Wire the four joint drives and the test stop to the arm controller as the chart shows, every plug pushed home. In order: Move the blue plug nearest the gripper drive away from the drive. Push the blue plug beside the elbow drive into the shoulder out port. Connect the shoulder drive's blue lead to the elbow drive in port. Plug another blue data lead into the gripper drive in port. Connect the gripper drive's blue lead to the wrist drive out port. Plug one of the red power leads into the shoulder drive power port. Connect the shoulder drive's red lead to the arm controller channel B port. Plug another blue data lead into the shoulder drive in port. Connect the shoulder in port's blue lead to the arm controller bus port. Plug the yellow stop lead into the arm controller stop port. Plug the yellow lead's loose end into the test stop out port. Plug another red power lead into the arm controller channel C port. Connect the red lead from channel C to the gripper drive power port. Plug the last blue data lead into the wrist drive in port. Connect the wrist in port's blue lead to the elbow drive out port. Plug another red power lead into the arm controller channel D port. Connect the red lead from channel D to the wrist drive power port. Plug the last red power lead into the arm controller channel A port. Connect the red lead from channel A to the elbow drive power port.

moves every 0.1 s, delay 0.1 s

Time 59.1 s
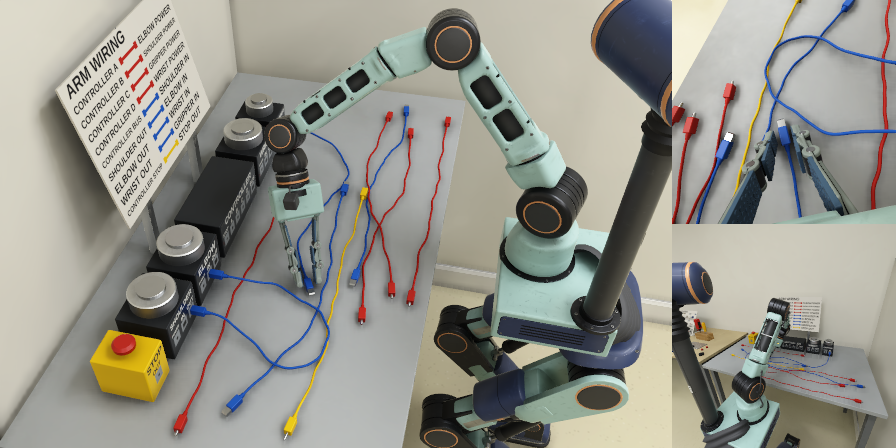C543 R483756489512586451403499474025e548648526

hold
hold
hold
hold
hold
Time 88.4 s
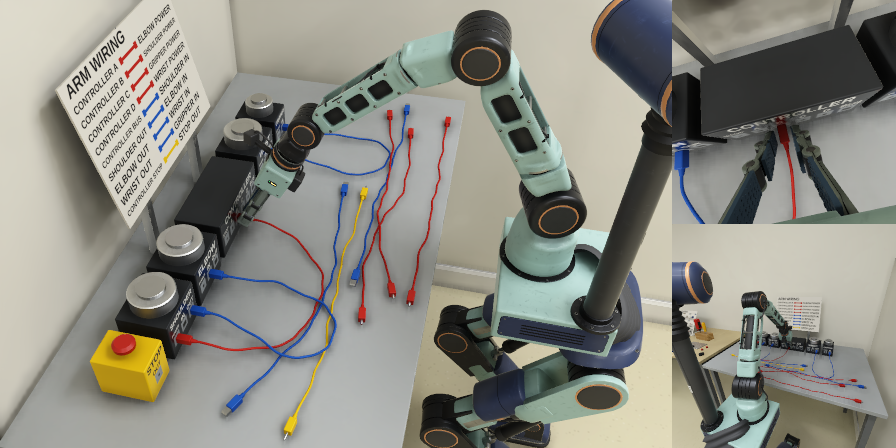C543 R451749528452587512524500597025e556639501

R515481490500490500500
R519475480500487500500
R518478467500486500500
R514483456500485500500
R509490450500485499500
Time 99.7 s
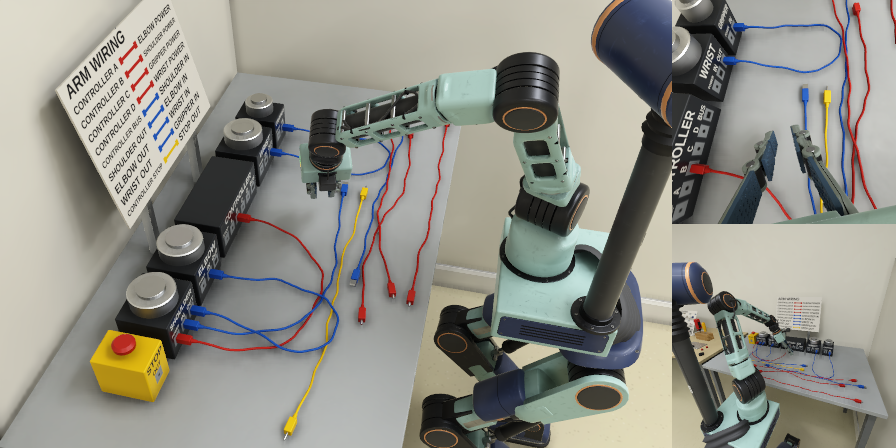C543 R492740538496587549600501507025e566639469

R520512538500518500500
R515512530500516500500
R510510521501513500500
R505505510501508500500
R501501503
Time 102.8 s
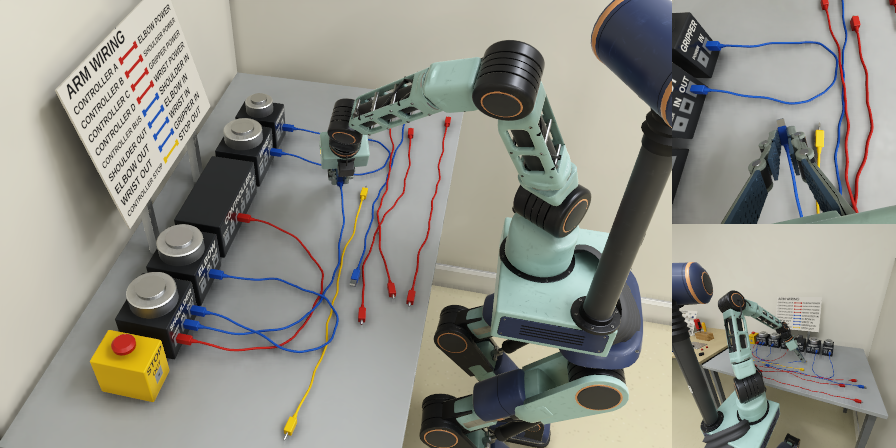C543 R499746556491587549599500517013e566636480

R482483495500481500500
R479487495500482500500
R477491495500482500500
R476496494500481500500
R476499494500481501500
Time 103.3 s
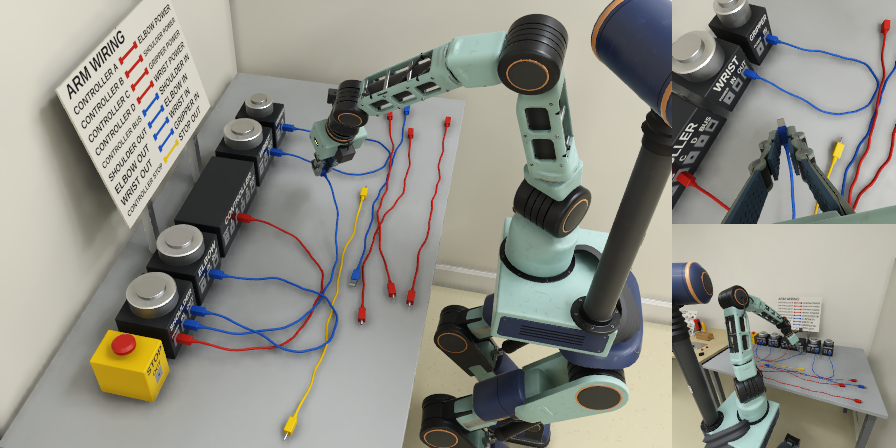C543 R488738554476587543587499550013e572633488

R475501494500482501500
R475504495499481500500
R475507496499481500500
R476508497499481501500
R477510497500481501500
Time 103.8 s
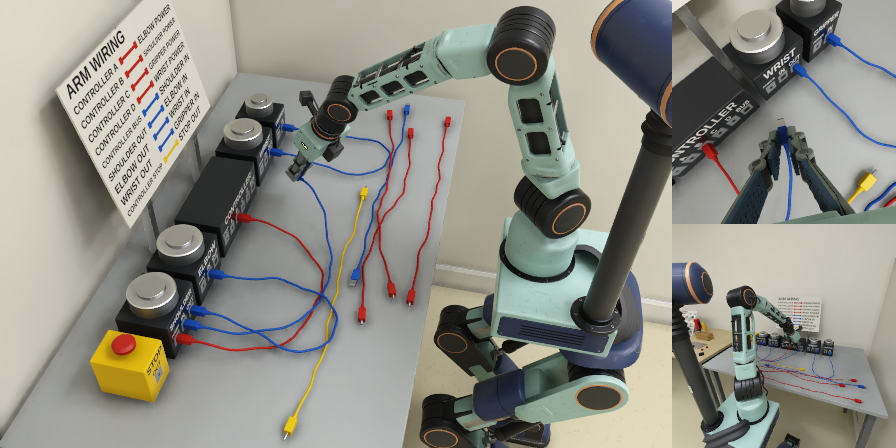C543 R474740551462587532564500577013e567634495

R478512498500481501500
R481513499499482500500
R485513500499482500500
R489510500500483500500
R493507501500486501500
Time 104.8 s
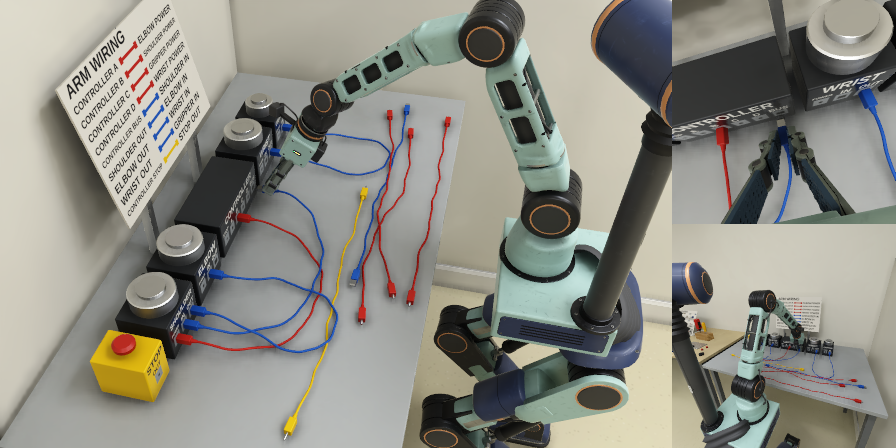C543 R462748551451587511524501597013e561637512

hold
hold
R501501500
hold
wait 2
R496500502
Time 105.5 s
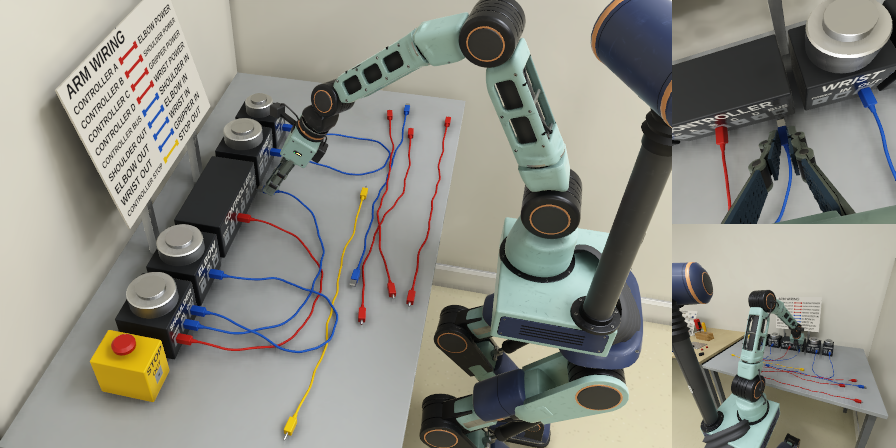C543 R463749551451587511524501597013e561637512

R494500504
R493501504
R493499502
R491500502
R490500502
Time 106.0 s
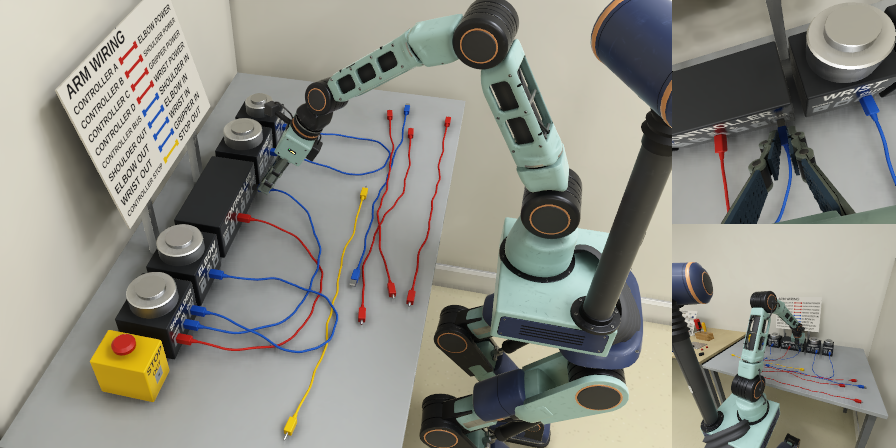C543 R460749553452587511524501597013e559638512

R492500502501500500500
hold
hold
R493501502
R490502503
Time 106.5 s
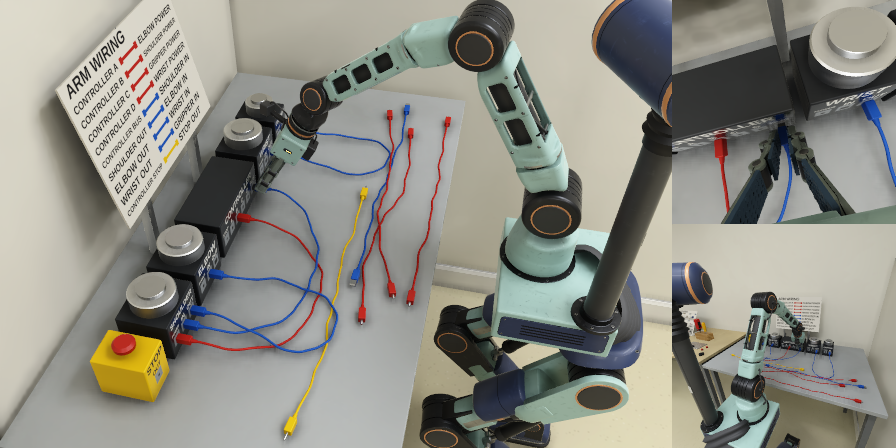C543 R458749553453587512524500597013e557639512

R489502503
R489503503
hold
hold
R496501501
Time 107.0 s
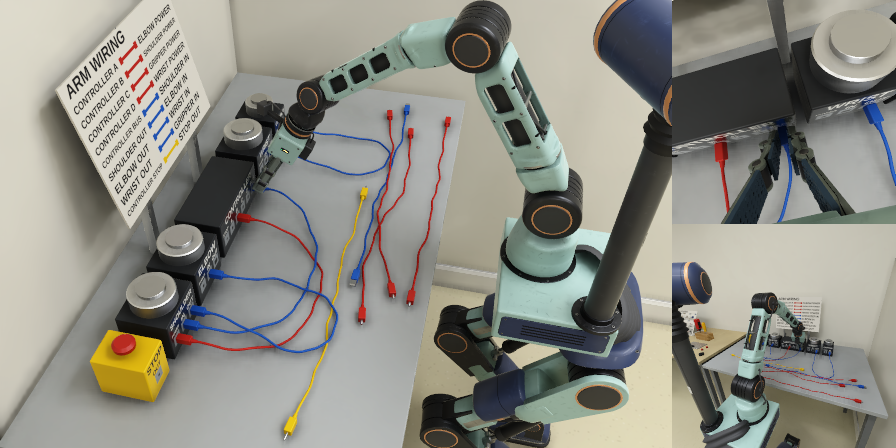C543 R457749553453587511524500597013e556640513

R500500500
R501500500
hold
hold
R501500500500500500512
hold
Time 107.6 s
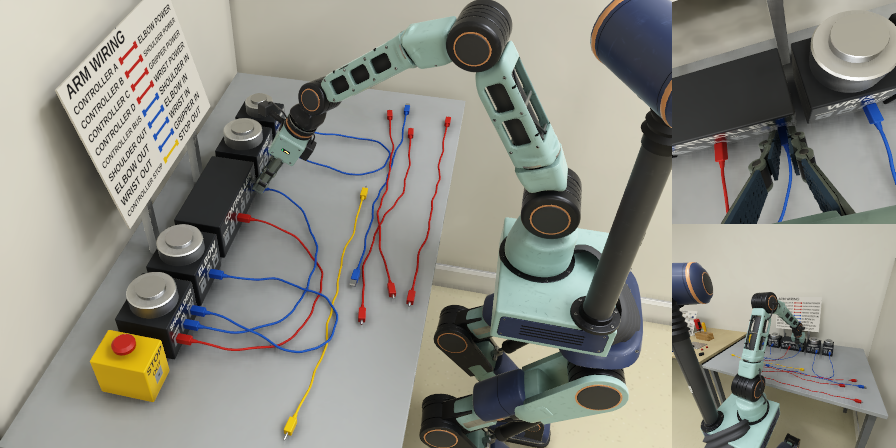C543 R457749553452587512524500597013e557639512

hold
hold
hold
hold
R504495499500507500500
R510489497500514500500
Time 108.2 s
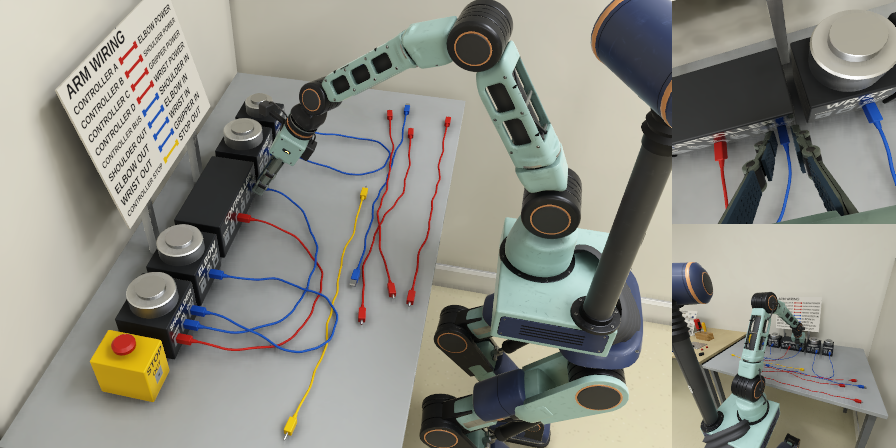C543 R457749553452587513525500597025e557639511

R515485495500517500500
R519485497500518500500
R523485497500519500500
R526486497500520499500
R527490499500520499500
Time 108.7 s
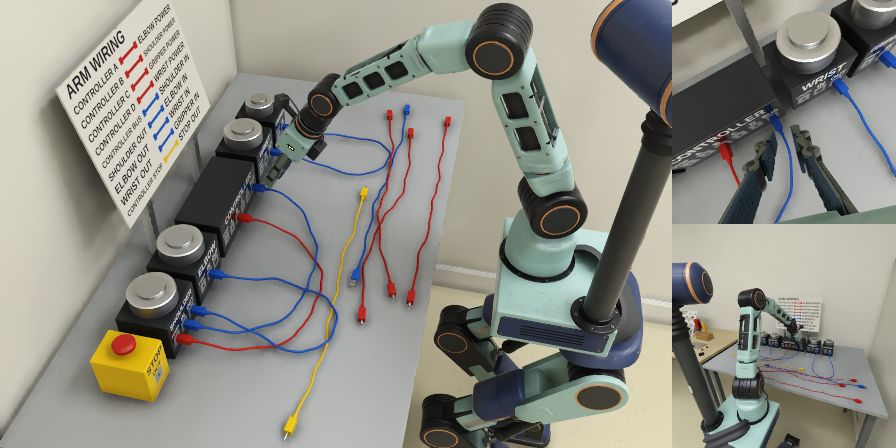C543 R467741551458587527555501583025e565634497

R528493500501520499500
R529495501501520499500
R529497501500520499500
R529500503500520500500e507499484
R529502503501520500500
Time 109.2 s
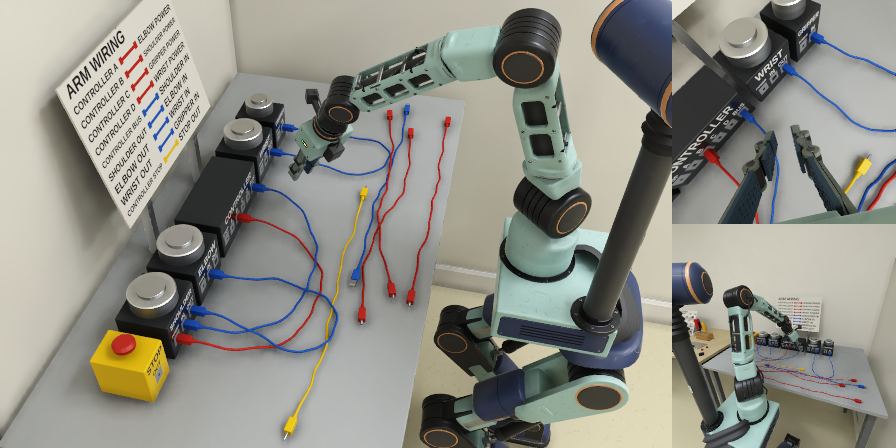C543 R483737551471587540582501558025e572632488

R529504502500519499500
R528505503500519499500
R528505504500520499500
R528506503500520499500
R528508503500520499500
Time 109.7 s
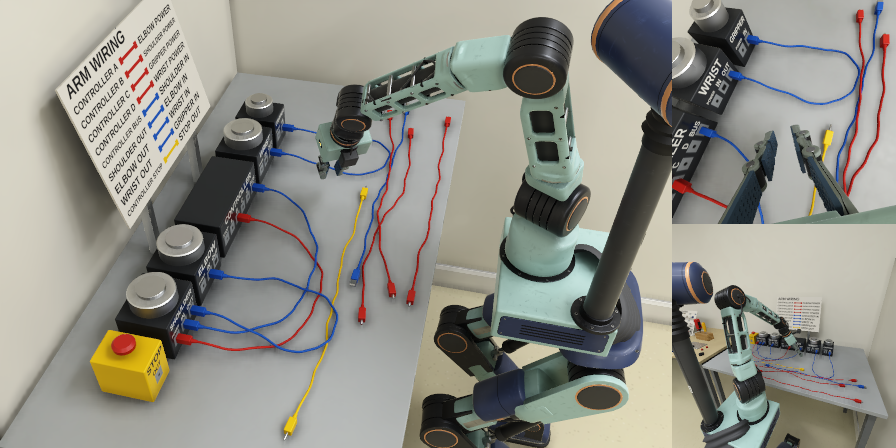C543 R498739552487587548597501524025e573633481

R526509503501519500500
R524510503501519499500
R521510503500519499500
R515509502500518500500
R511506501500515500500
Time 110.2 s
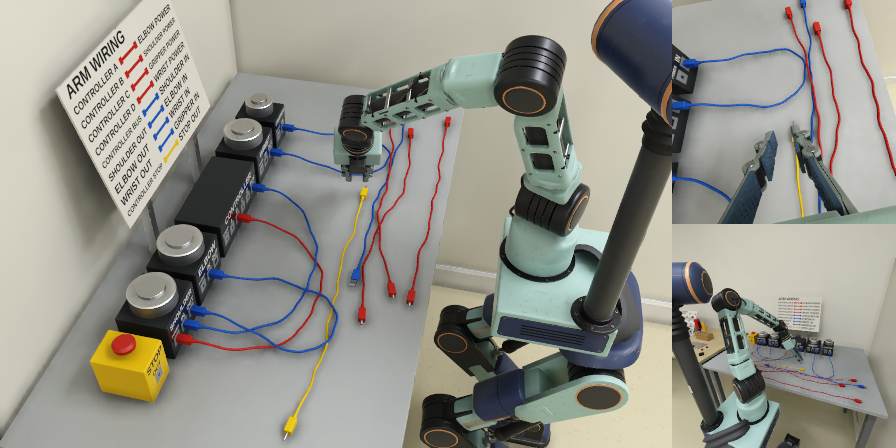C543 R510744553504587550600500492025e568636475

R505503501500508500500
hold
R500500500
hold
R500502500
R500510501499501499500
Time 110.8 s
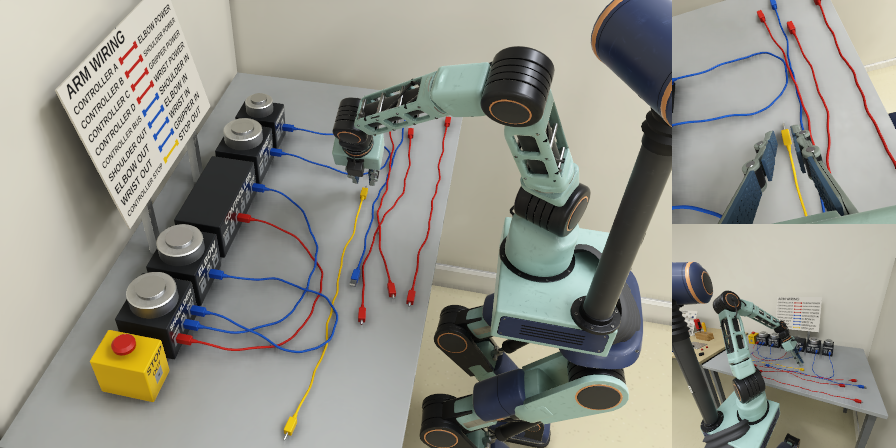C543 R513746553510587549598501478025e564639472

R499518501
R499520500
R500516500
R500511500500500500500
R500506500
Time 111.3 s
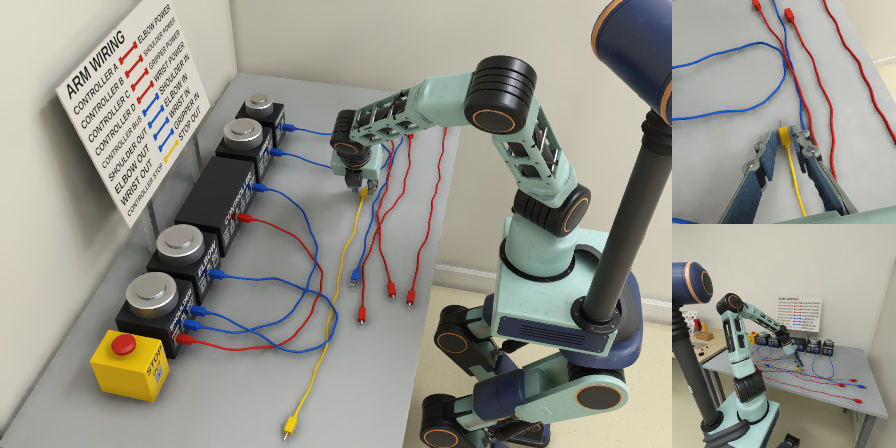C543 R513754554512587548597499477025e557643472

hold
hold
R500500500500500500475
hold
hold
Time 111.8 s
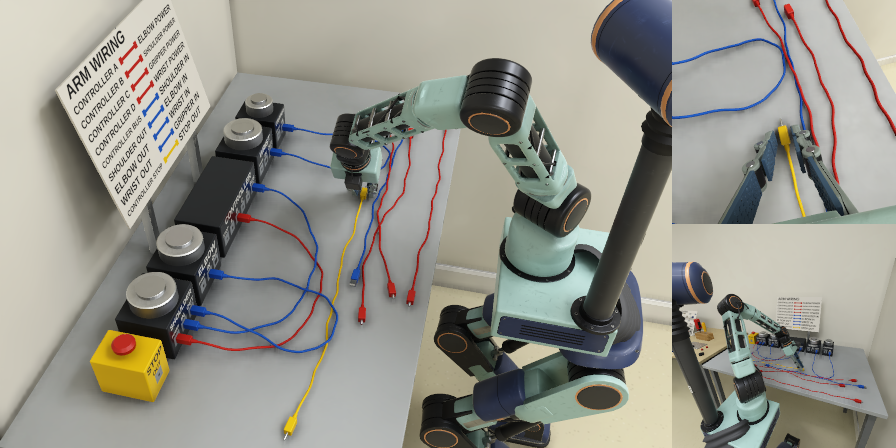C543 R513755554512587548597499477020e557643472

hold
hold
hold
hold
hold
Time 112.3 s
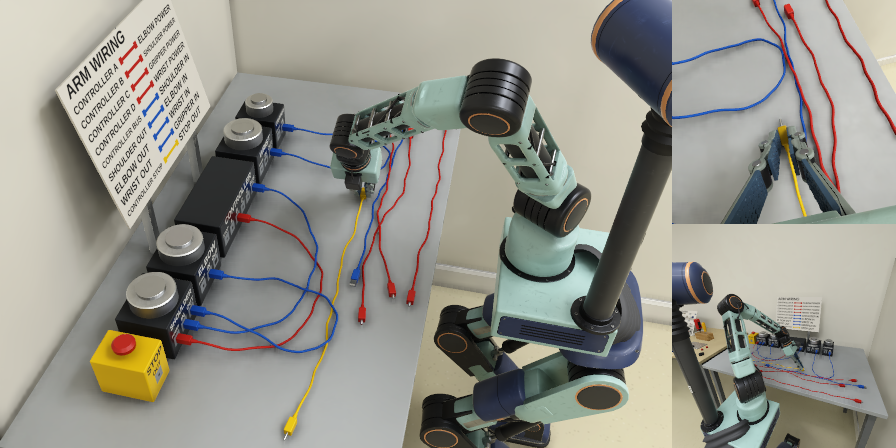C543 R513755554512587548597499477013e557643472

R499492498500494500500
R497484496500487500500
R493477491500483500500
R487474487500481500500
R480474482500481500500
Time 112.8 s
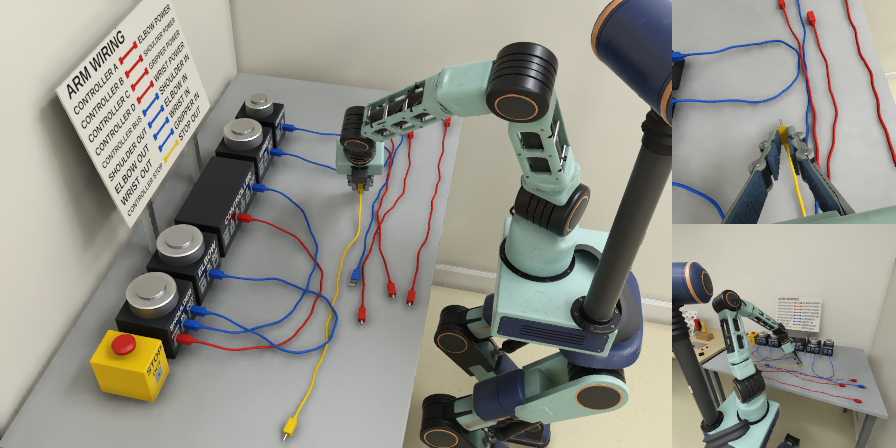C543 R510746550500587550600500501013e570636475

R475479479500481500500
R472485476500481500500
R470490473500481500500
R469494473500481500500
R468497473500480500500
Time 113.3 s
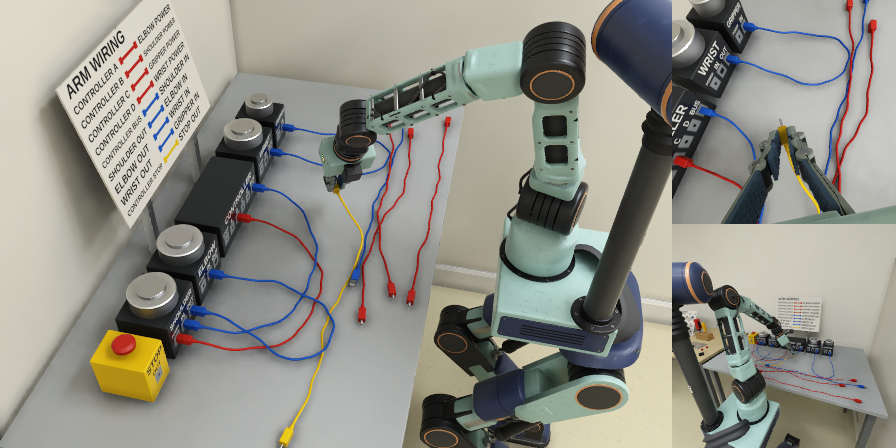C543 R494738537483587547593499536013e577632479

R469499474500480501500
R469500473499480501500
R468501473499481501500
R468502474499481501500
R468503474500480500500
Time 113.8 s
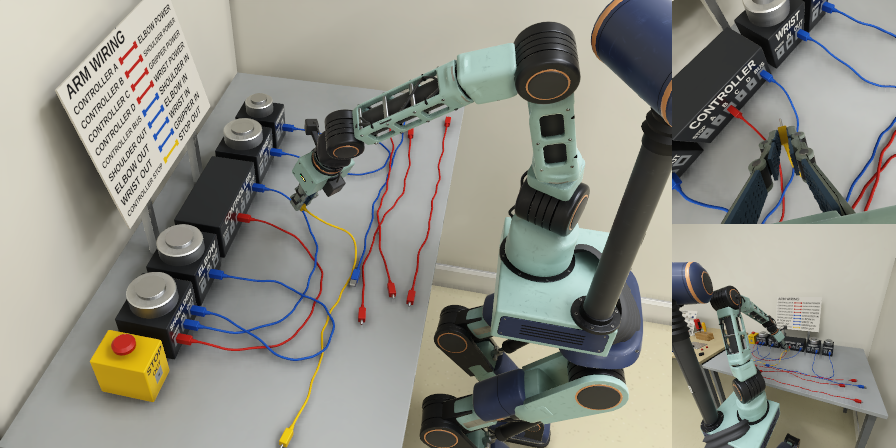C543 R476739523467587537574499567013e574633479

R468505475500480500500
R467508477499481501500
R468510480499481501500
R470513484499480501500
R475514488499480501500
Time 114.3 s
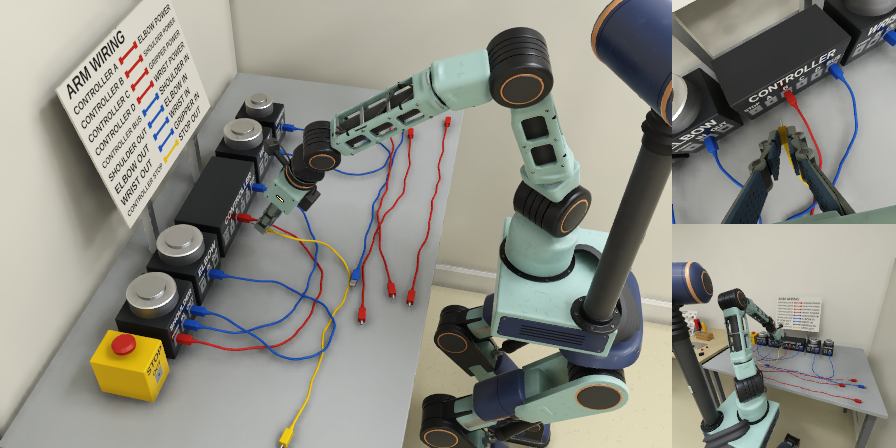C543 R459743511456587523544499590013e563636482

R482512493499482501500
R488509497499486500500
R494506499499492500500
hold
hold
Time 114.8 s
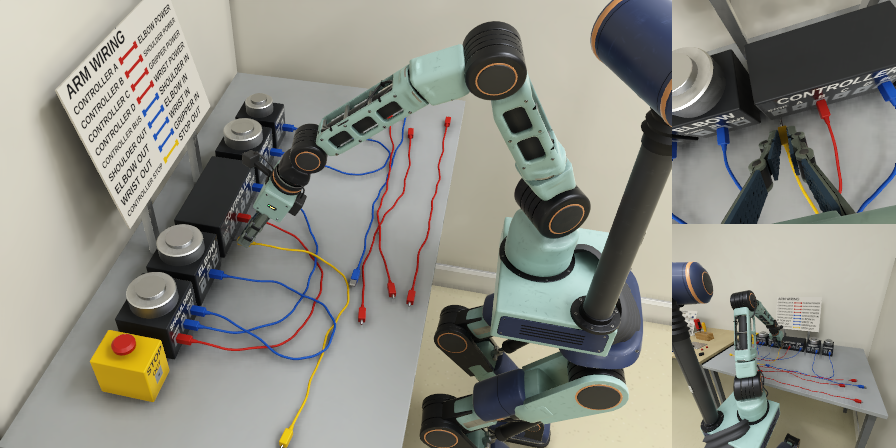C543 R453748509452587512525500597013e559638490

R500499501500500500500
R500500501
hold
hold
R497501501
R494501503
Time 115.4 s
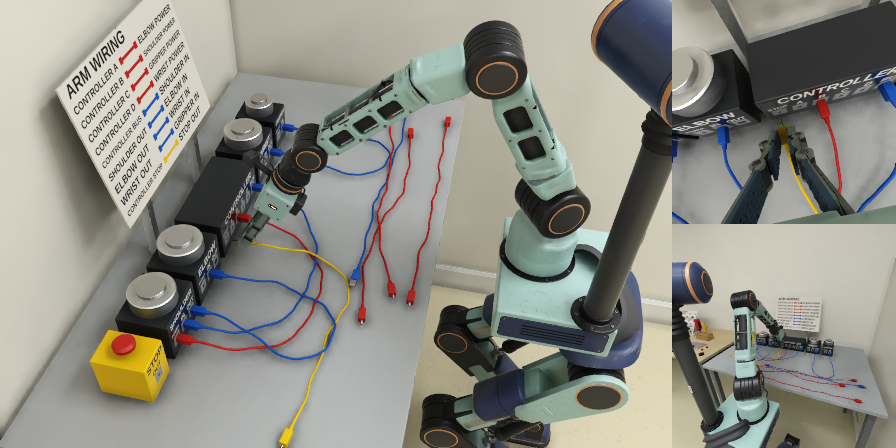C543 R453748510452587512524500597013e559638490

R494501503
R494500501
R492500502
R490500503
R492501502
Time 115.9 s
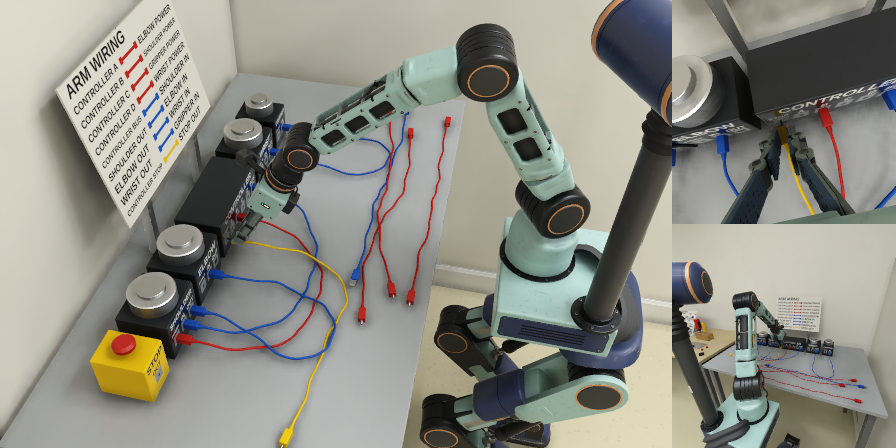C543 R449748511452587512524500597013e556639490

hold
hold
R494501501
R491502502
R489503503
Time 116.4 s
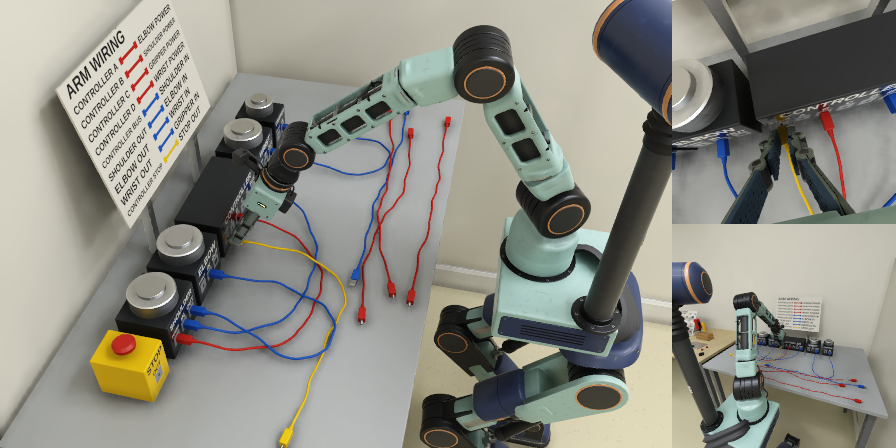C543 R448748511453587512525500597013e554640491

R488503503
hold
hold
R497501501
R501500500
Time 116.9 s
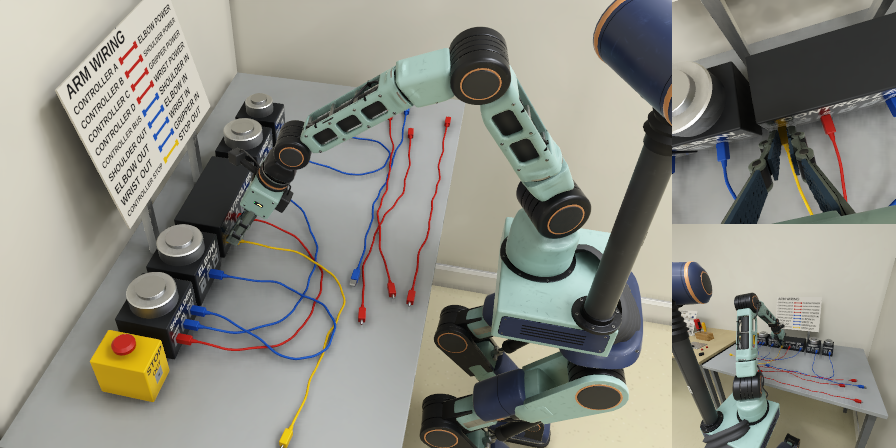C543 R447748512453587512524500597013e553640491

R502500500
hold
hold
R501500500500500500512
hold
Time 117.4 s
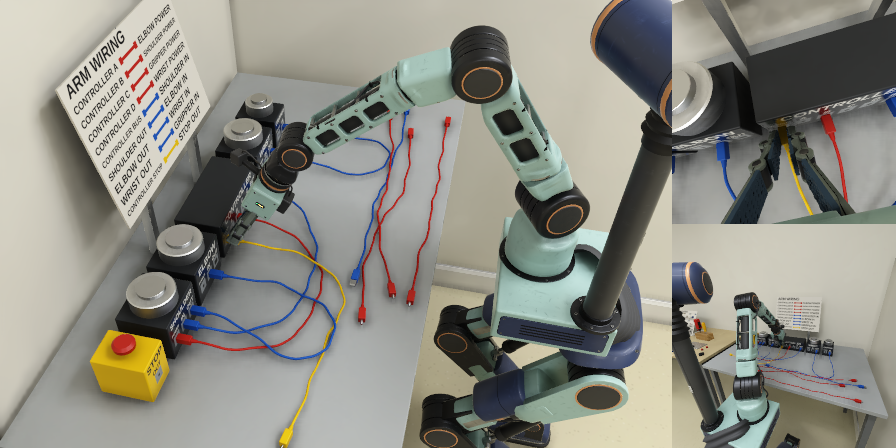C543 R447748512452587512524500597013e554640491

hold
hold
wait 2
R509490496500494500500
R518481491500488500500
R524476481500484501500
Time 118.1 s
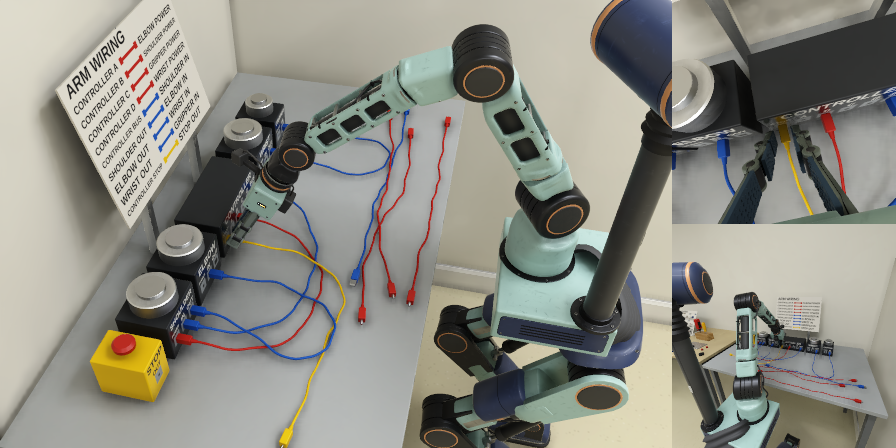C543 R450746510451587509519500598025e559637494

R525480468500482500500
R523485458500482499500
R520490452500482499500
R516496448500482499500
R514499446500482500500
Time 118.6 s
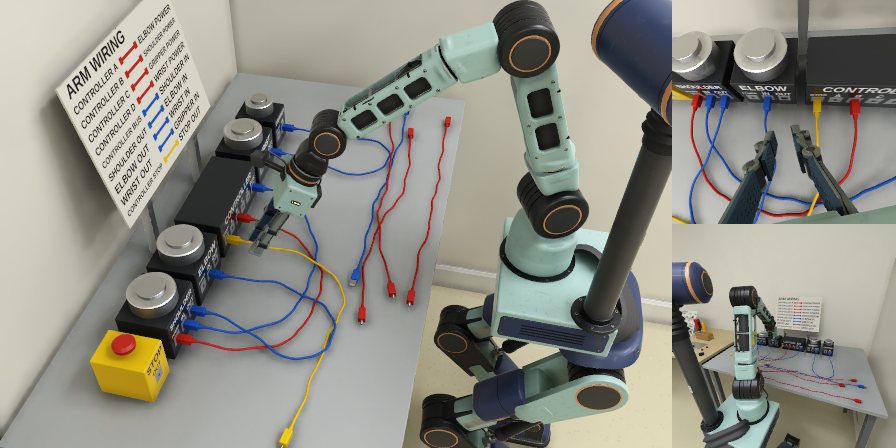C543 R461737490450586493486500599025e572632496

R512502445499482500500
R511502446499482500500
R511502446500482499500
R511502445500482499500
R511502445499481500500
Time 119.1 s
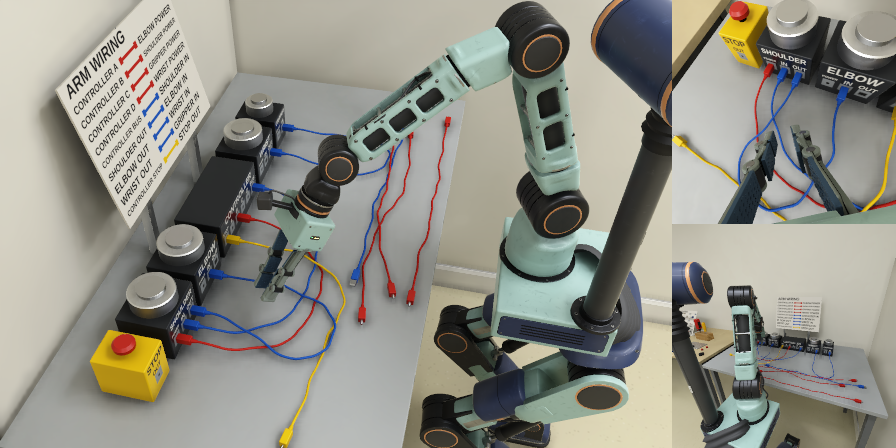C543 R467738460456587478454499589025e571632493

R511502445499481500500
R511502445499482500500
R511503446499482500500
R511505446499482500500e484508487
R510508447500482500500
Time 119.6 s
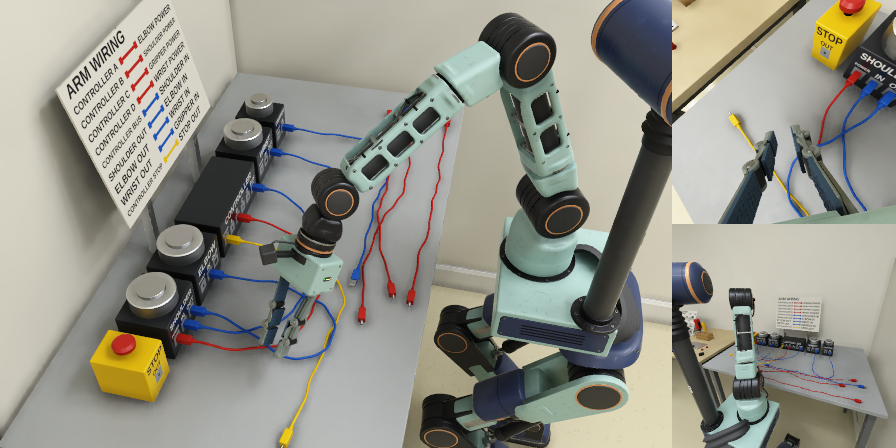C543 R472739430466587463426500567025e564635488

R510510451500482500500
R508512457499482500500
R505511468499484500500
R503509478499487500500
R502505489499492500500
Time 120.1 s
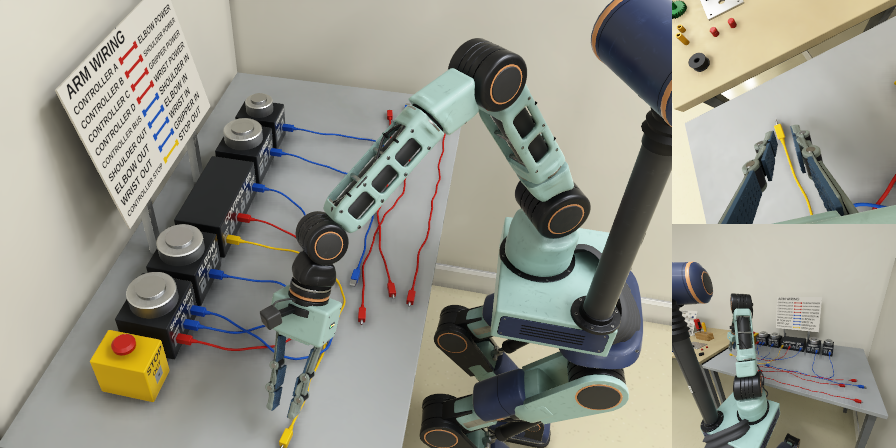C543 R476745407480587455409500541025e552642483

hold
hold
hold
R500511500
R500521500500500501500
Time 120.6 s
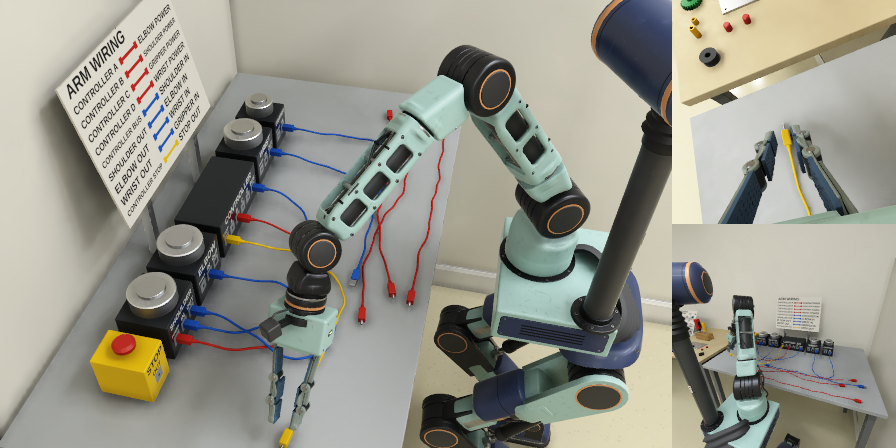C543 R476746405482587453407500537025e551643483

R500523500
R501517500
R501511500
R500507500
hold
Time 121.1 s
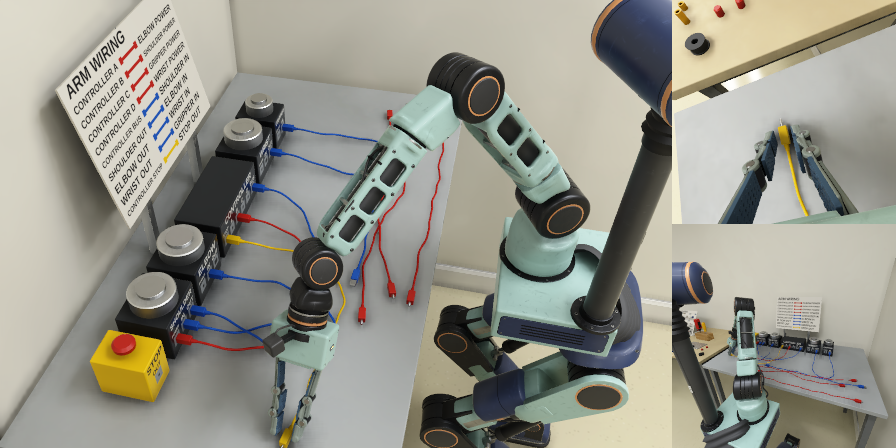C543 R477755405481586453407499537025e547646483

hold
R500499500500501500475
R500500500
R500500500500500500500
hold
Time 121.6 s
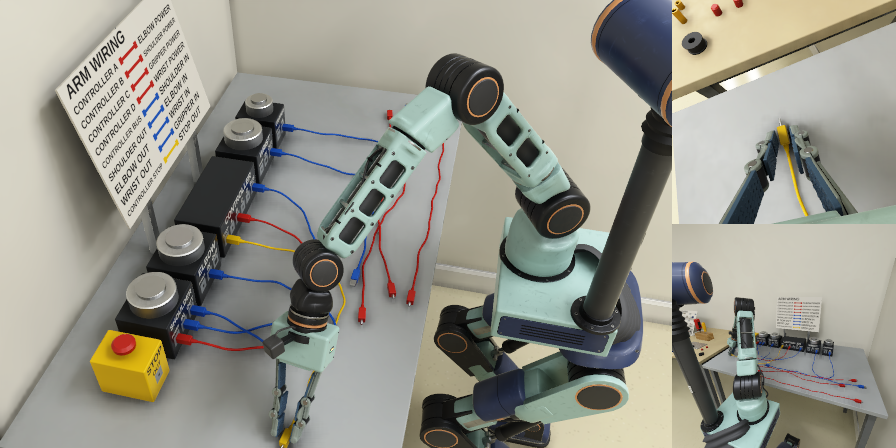C543 R477756405481586454407499537014e547646483

hold
hold
hold
hold
R499494500500506500500
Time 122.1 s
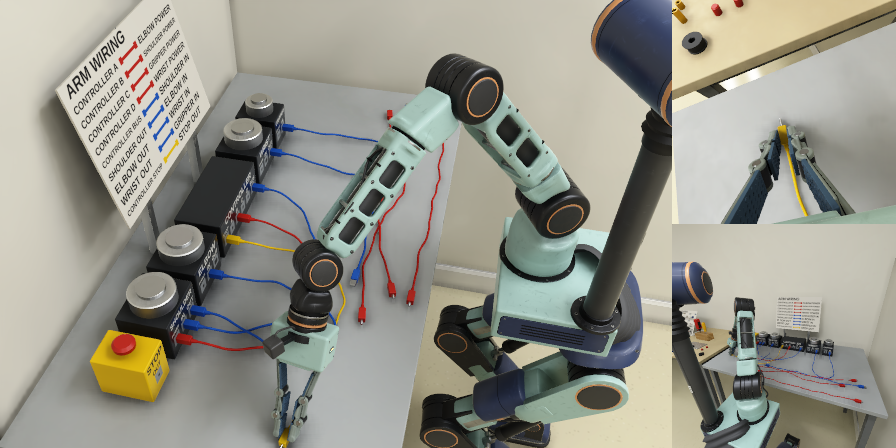C543 R477756405481586454407499537013e547646483

R498488501500512500500
R497482502500516500500
R493479504500517500500
R489476506501518500500
R484477508501518500500
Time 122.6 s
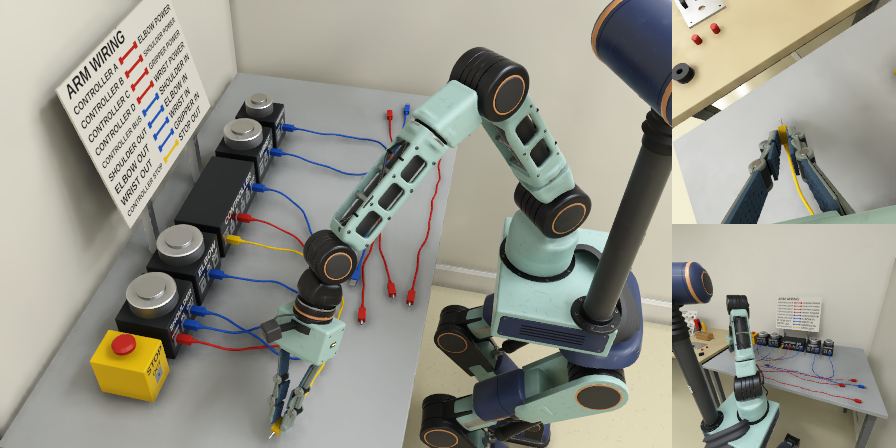C543 R474747407470586459419500559013e555641479

R481481509500518500500
R478485511500518500500
R475489512500518501500
R474493512500518501500
R474497512500518500500
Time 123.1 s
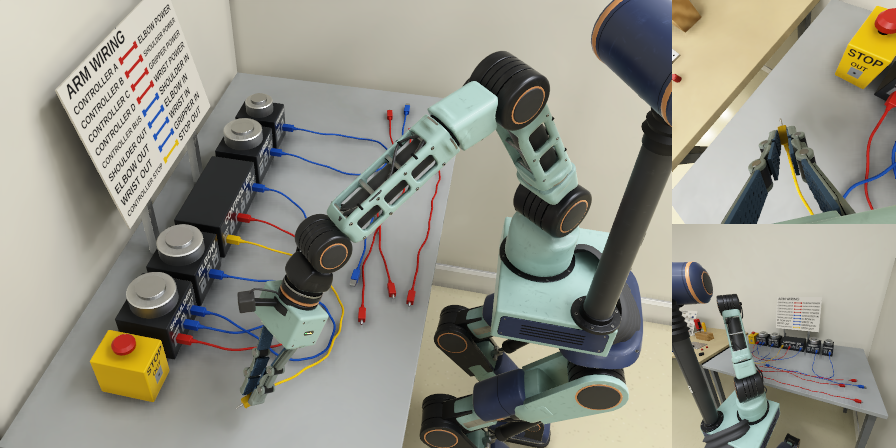C543 R463739412458586471443500582013e561640473

R473500513500518500500
R473502513501518501500
R473504512500518501500
R474506511500518500500
R473508511500518500500
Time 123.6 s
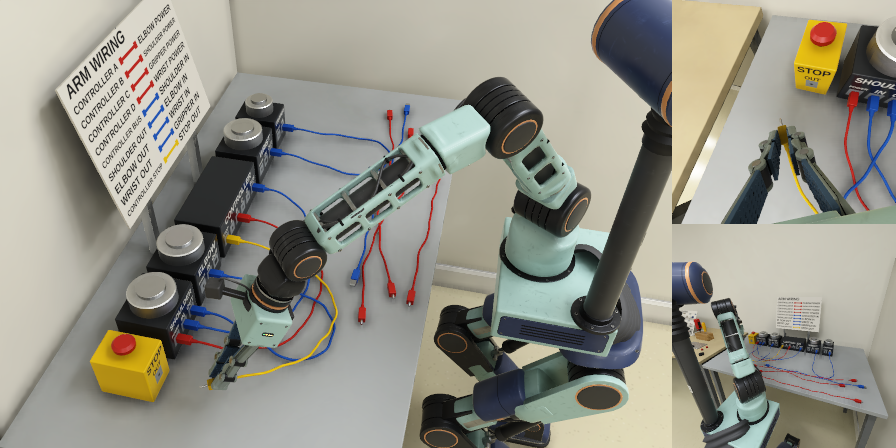C543 R448739420452587487474500597013e558646463

R474510510500518501500
R475512510500518501500
R478513508500518501500
R481513506501518501500
R486511504501516501500
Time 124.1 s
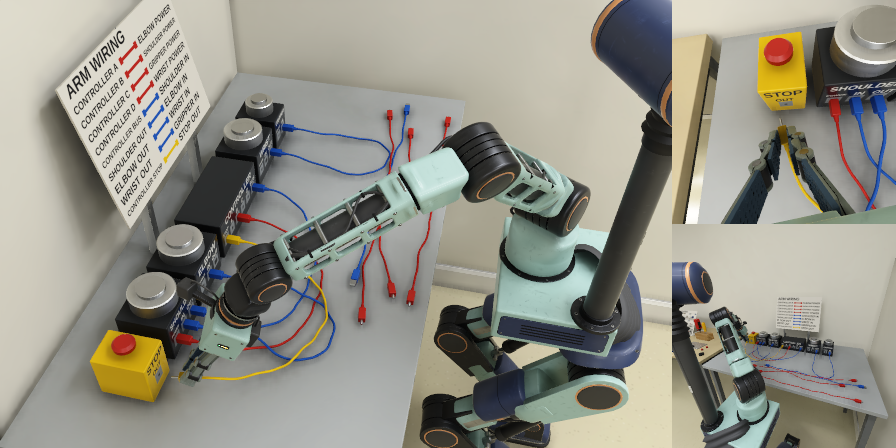C543 R435746425450587506512500599013e549661450

R491508502500513500500
R496504501500508500500
hold
R500499500
hold
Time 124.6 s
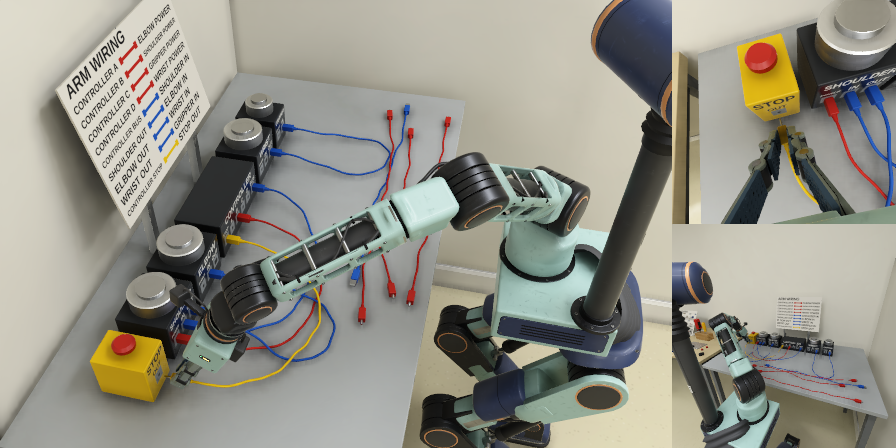C543 R432748426451586513524500597013e546666447

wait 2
R497501501
R494501502
R493501502
R494501502
R492500502
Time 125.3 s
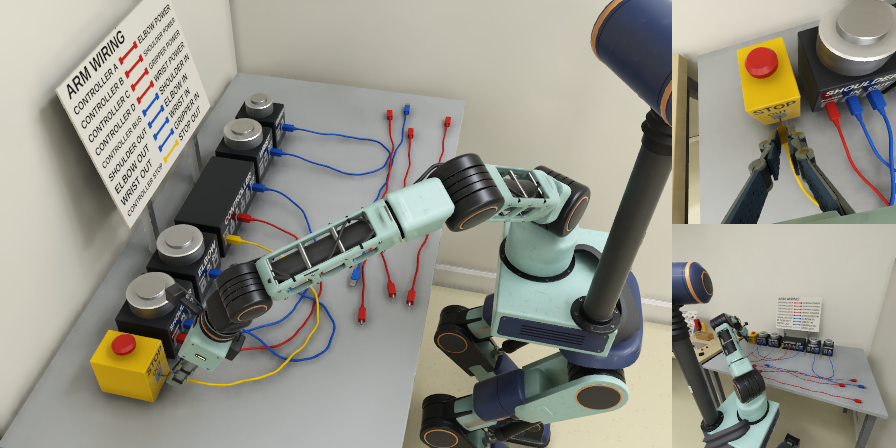C543 R430749427452587513524499597013e544668447

R490500503
R491501502499500501500
hold
hold
R493501502
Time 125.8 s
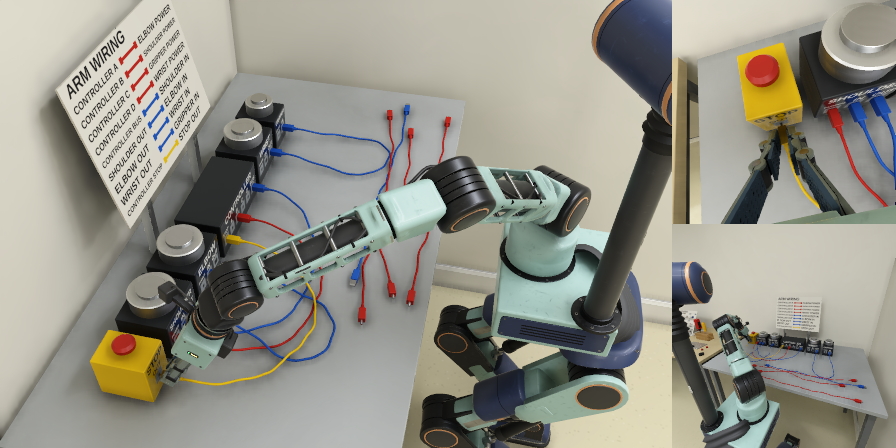C543 R428748427452587512525500597013e542670448

R490502502
R488503503
R488503503
R491503502
hold
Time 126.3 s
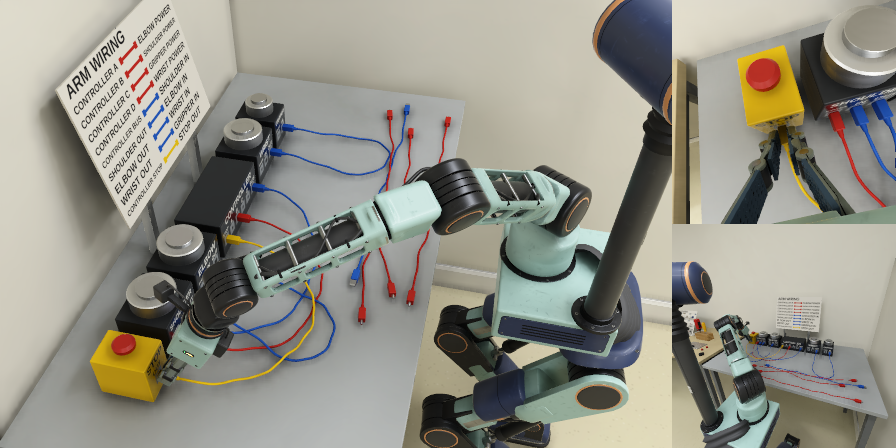C543 R426748427453587512525500597013e540671449

hold
R496502501
R500501500
R501500500
hold
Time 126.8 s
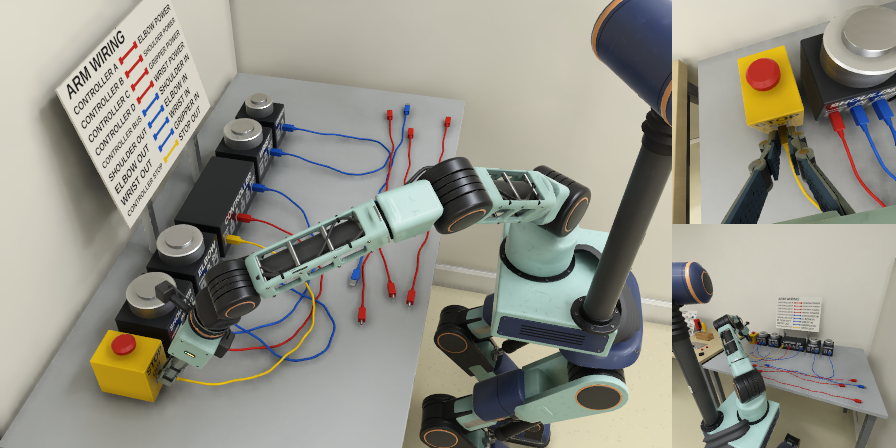C543 R426749427451587512524501597013e542670448

hold
R501500501501500500512
hold
hold
R500500499
hold
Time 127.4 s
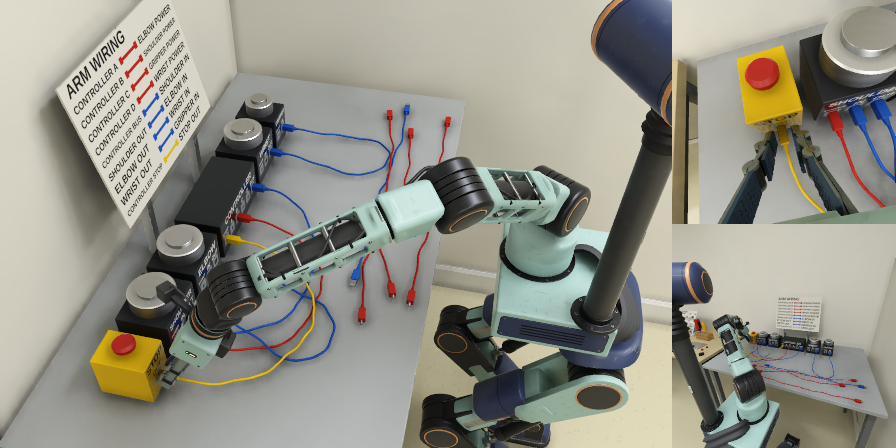C543 R427749428451587512524500597025e542670448

hold
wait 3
R499500500
hold
hold
hold
